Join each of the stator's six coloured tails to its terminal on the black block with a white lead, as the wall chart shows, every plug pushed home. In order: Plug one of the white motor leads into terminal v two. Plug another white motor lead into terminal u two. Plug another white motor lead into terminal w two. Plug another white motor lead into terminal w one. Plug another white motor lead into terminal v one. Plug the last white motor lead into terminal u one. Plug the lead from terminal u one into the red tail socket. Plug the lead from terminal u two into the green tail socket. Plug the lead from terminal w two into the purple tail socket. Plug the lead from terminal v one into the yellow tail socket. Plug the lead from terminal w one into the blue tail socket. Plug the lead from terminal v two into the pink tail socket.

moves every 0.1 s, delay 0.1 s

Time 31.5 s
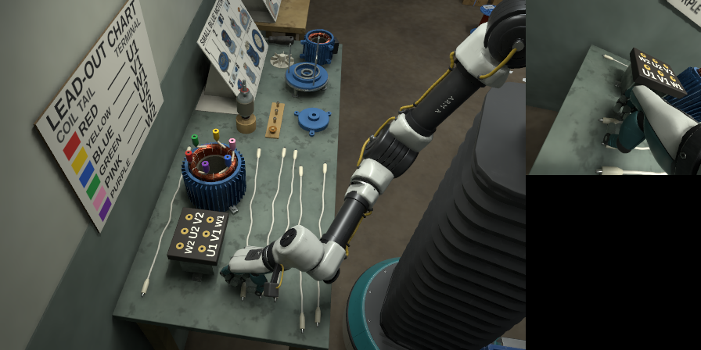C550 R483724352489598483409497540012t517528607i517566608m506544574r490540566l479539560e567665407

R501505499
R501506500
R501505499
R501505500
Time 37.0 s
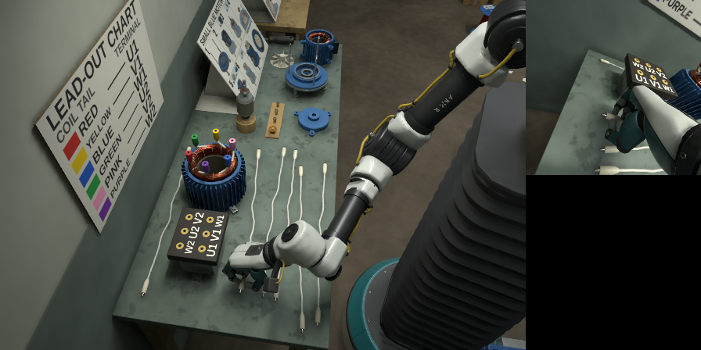C550 R483719352488598483409496542001t518534606i519557608m507544567r490541559l479540554e567665409

R503491499m500500497l500501498
R503490500m500501498r500501498
R504489500
R504489500
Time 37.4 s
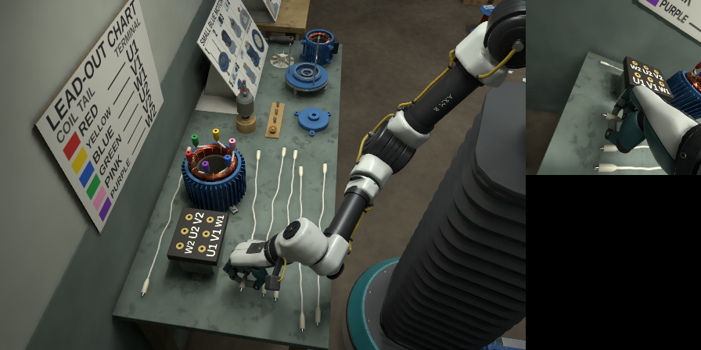C550 R483716352488598483409496542001t518534606i518556608m507545563r490543557l478542552e566664410

R504489500
R503491500
R502493499
R502495499
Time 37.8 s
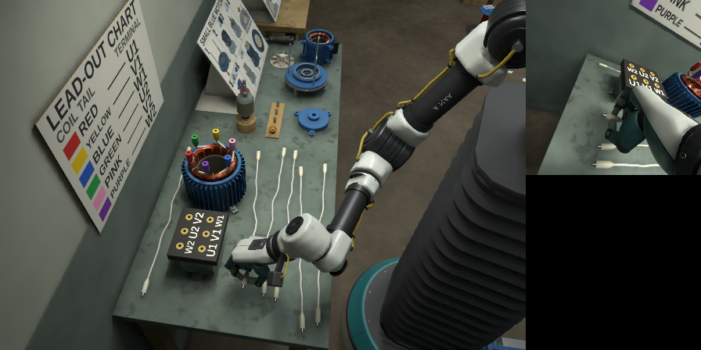C550 R484712352488598483409496542001t518534606i518556608m507545563r490543556l478542552e566664411

hold
hold
hold
R500496500502499500500
R500494501504498501500
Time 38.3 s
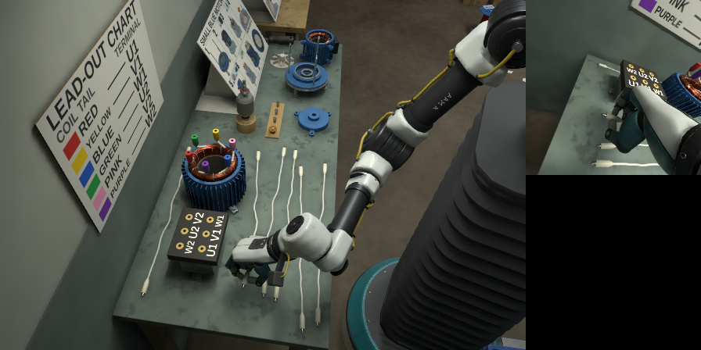C550 R485712352488598483409496542001t518534606i518556608m507545563r490543556l478542552e566664411

R499491501506497502500
R499489501509495502500
R499486502511494503500
R499486502512493503500
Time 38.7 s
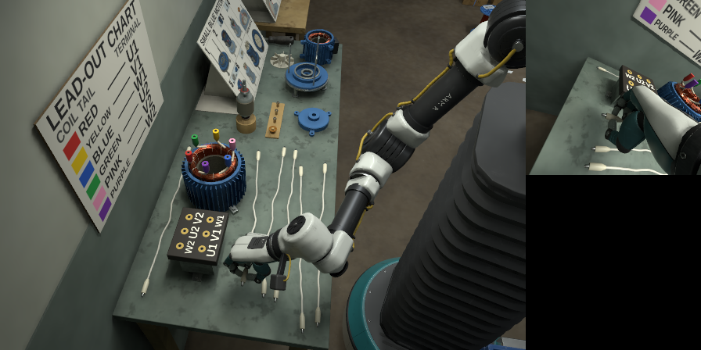C550 R484708353487599492407491536001t518534606i518556608m507545563r490543556l478542552e566664410

R498487503512493504500
R498487503512493504500
R498487503512494503500
R499486502513494503500
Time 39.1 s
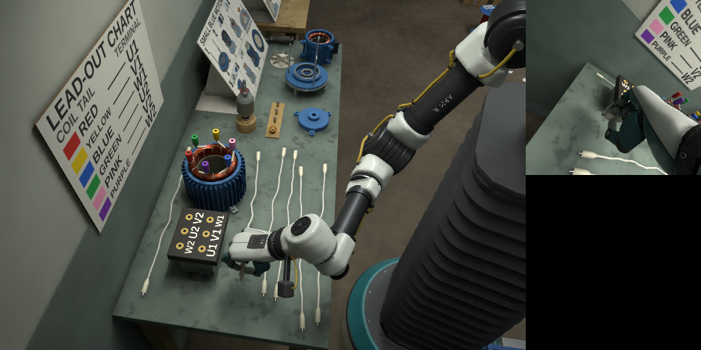C550 R483704354482598507405481525001t518534606i518556608m507545563r490543556l478542552e566664408

R499486502513493503500
R499486503512493504500
R498486503512493504500
R498486503512493503500
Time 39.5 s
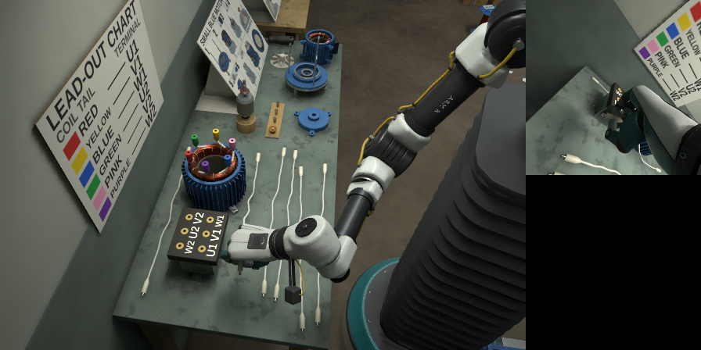C550 R481699356476595521404473513001t518534606i518556608m507545563r490543556l478542552e566664407

R499486503513493503500
R499486503512494504500
R498487503512494504500
R496489505512493503500
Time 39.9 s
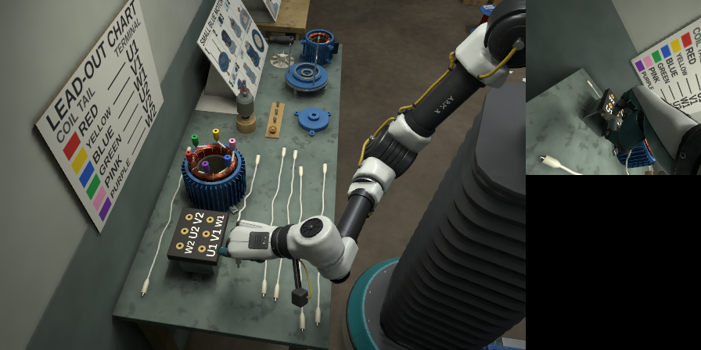C550 R480694358470589534405468499001t518534606i518556608m507545563r490543556l478542552e566665406

R493491508513493503500
R490493510513493503500
R487494512512493504500
R486495513512493504500
